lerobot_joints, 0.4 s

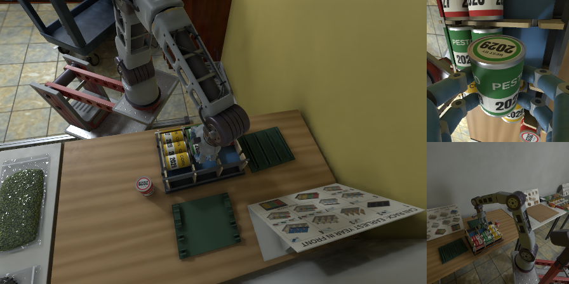R joints 32 21 94 0 83 20, 714 -246 965, -27 16 -95, 58 -76 -29, 47, tips 18 -31 146, 18 32 147, -18 30 146, -18 -30 146. Torso joints 261. Base. Camera 791 -529 1561, -6 47 -88, 93 34 12
{"j1.pos": 31.8, "j2.pos": 20.6, "j3.pos": 94.3, "j4.pos": -0.1, "j5.pos": 83.4, "j6.pos": 20.2, "grip.pos": 37, "thumb_x.pos": 18.5, "thumb_y.pos": -31.4, "thumb_z.pos": 146.2, "index_x.pos": 18.4, "index_y.pos": 31.7, "index_z.pos": 146.5, "middle_x.pos": -18.4, "middle_y.pos": 30.4, "middle_z.pos": 146.0, "ring_x.pos": -18.4, "ring_y.pos": -30.5, "ring_z.pos": 146.1, "t1.pos": 261.2, "forward.pos": 0.0, "left.pos": 0.0, "turn_left.pos": 0.0}

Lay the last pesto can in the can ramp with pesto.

{"j1.pos": 29.4, "j2.pos": 23.4, "j3.pos": 93.1, "j4.pos": -3.2, "j5.pos": 84.6, "j6.pos": 23.4, "grip.pos": 25, "thumb_x.pos": 18.4, "thumb_y.pos": -10.4, "thumb_z.pos": 140.2, "index_x.pos": 18.4, "index_y.pos": 0.6, "index_z.pos": 136.5, "middle_x.pos": -18.4, "middle_y.pos": 0.5, "middle_z.pos": 136.0, "ring_x.pos": -18.4, "ring_y.pos": -0.5, "ring_z.pos": 136.1, "t1.pos": 261.3, "forward.pos": 0.0, "left.pos": 0.0, "turn_left.pos": 0.0}
